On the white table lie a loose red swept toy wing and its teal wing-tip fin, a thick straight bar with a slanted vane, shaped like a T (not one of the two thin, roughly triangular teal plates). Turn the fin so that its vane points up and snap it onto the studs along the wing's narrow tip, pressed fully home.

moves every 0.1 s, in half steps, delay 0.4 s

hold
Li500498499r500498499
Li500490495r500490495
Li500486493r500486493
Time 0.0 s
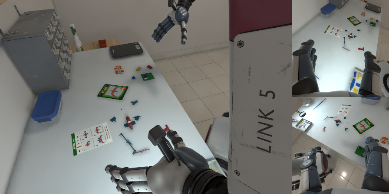C543 R526578432458566437424512564126t500425645i523574647m500574647r477574647e608486473 L499579290452560564578496563126t500576645i523426647m500426647r477426647e528476295

Li500480489r500480489
Li500485491r500485491
Li500487491r500487491
Li500491493r500491493
hold
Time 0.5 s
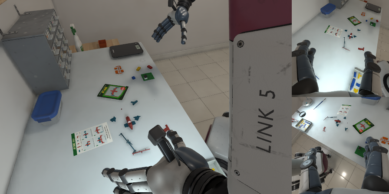C543 R526578432458566437424512564126t500425645i523574647m500574647r477574647e608486473 L499579290452560564578496563126t500576645i523415641m500426647r477415641e528476295

L500500500t500499500m500501500
L501504510498500501500t500491500m500509500
L502510527496502501500t500488500m500512500
L502516548489506502500t500489500m500511500
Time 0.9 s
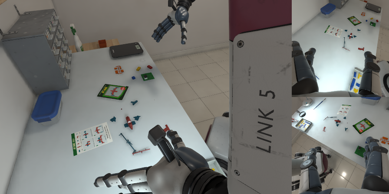C543 R526578432458566437424512564126t500425645i523574647m500574647r477574647e608486473 L499579290452560564578496563126t500576645i523398630m500426647r477398630e528476295

L501520568483508505500t500491499m500511499
L499522584478510506500t500493500m500511500
L498524595474512507500t500494500m500511500
L498526600470516505500t500494500m500512500
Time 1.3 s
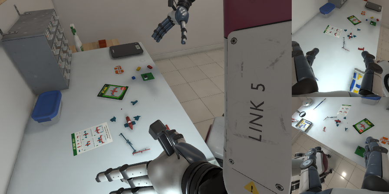C543 R526578432458566437424512564126t500425645i523574647m500574647r477574647e608486473 L499581295452562563579499561109t500565645i523398630m500438647r477398630e527476299

L496526602466518506500t500493499m500512500
L492524603464522508500t500492499m500512500
L490522604463524506500t500491500m500512500e558510651
L487522604459526504500t500491500m500512500e571504629
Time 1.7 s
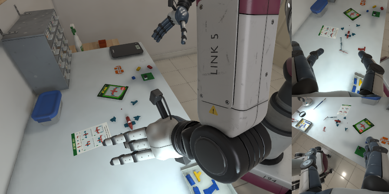C543 R526578432458566437424512564126t500425645i523574647m500574647r477574647e608486473 L499587315454570555584513553089t500558646i523398630m500451647r477398630e529474319

L486524603459528504500t500491500m500512500e565490581
L482522598459530502500t500491500m500512500e550482539
L480520592459530502500t500491500m500512500e532480512
L480518587460530500500t500489500m500511500e510486494
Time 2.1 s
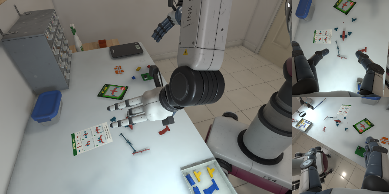C543 R526578432458566437424512564126t500425645i523574647m500574647r477574647e608486473 L497592336460582540590529531065t500549645i523398630m500466647r477398630e540476348

L485522580462530496500t500488500m500505500e481492469
L484524573466528495500t500488500m500504500
L477518562472526498500t500488500e396524365
L474512552475522498500t500487500e410546400
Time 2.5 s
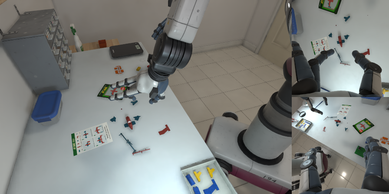C543 R526578432458566437424512564126t500425645i523574647m500574647r477574647e608486473 L494597354465590525594535505044t500540645i523398630m500478647r477398630e547473353

L478516554472524495500t500494498i500500499m500510497r500500499
L482526564468528491500t500498500i500499499m500501500r500499499
L477536568465532488500t500496499m500503499
L472546565464534486500t500487496i500500499m500514494r500500499
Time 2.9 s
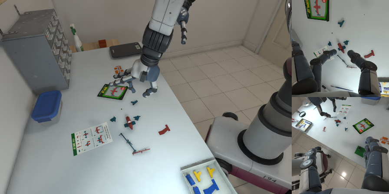C543 R526578432458566437424512564126t500425645i523574647m500574647r477574647e608486473 L489601370471595507592530476024t500525645i523398630m500483647r477398630e530477332

L475552556467532486500t500496500i500497497m500497500r500497497
L477556544474526488500i500496496m500493502r500496496
L478556527485518492500t500503502i500497498r500497498
L484550512495510497500
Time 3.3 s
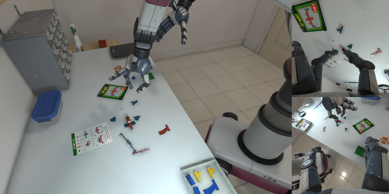C543 R526578432458566437424512564126t500425645i523574647m500574647r477574647e608486473 L485607381478597491587516453015t500521644i523400631m500488646r477400631e524490336

L490536501i500497497r500497497
L493522498
L496512498
hold
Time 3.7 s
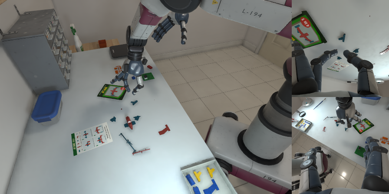C543 R526578432458566437424512564126t500425645i523574647m500574647r477574647e608486473 L481619389484596478579499438015t500517644i523400632m500484646r477400632e521511348

L500502500
hold
hold
L500502500
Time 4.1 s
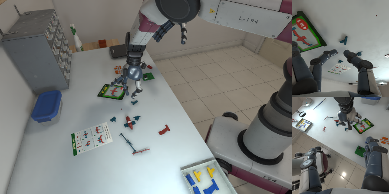C543 R526578432458566437424512564126t500425645i523574647m500574647r477574647e608486473 L480623389483596479578500438016t500518645i523398629m500484646r477398629e521516349

L500506500
L501510502
L501512502e497512500
L501512502e497512500
L503512500e498510501
L503510500e500508503
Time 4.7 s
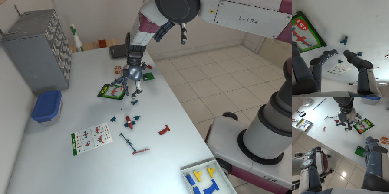C543 R526578432458566437424512564126t500425645i523574647m500574647r477574647e608486473 L480624389483596479578500438016t500518645i523397629m500484646r477397629e521517349

L503512500498500501500e501510504
L500512500
L500512500
L500510500
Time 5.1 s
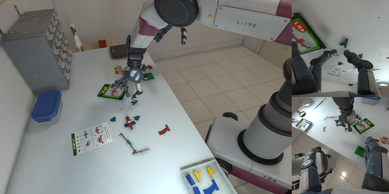C543 R526578432458566437424512564126t500425645i523574647m500574647r477574647e608486473 L480626389483596479578500438017t500518645i523397629m500484646r477397629e521518349

L501512502
L501510502
L500508500
L499506498
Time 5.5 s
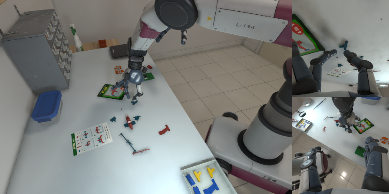C543 R526578432458566437424512564126t500425645i523574647m500574647r477574647e608486473 L480629389483596478578500438017t500518645i523397629m500484646r477397629e521521350

L500508500
L500508500
L500500500
hold
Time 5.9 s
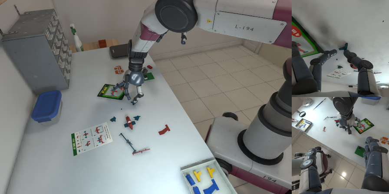C543 R526578432458566437424512564126t500425645i523574647m500574647r477574647e608486473 L480631389483596478578500438017t500518645i523397629m500484646r477397629e521523351

hold
hold
Lt500501500
hold
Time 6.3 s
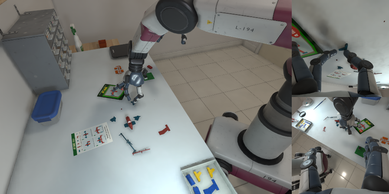C543 R526578432458566437424512564126t500425645i523574647m500574647r477574647e608486473 L480631389483596478578500437016t500518645i523397629m500484646r477397629e521523351

hold
L502502499t500501501
L505502496
L506504495
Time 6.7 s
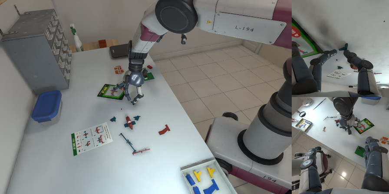C543 R526578432458566437424512564126t500425645i523574647m500574647r477574647e608486473 L480631389483596478578500438016t500518645i523397629m500484646r477397629e521523351

L506504495
L508502493
L508502493
L509502492
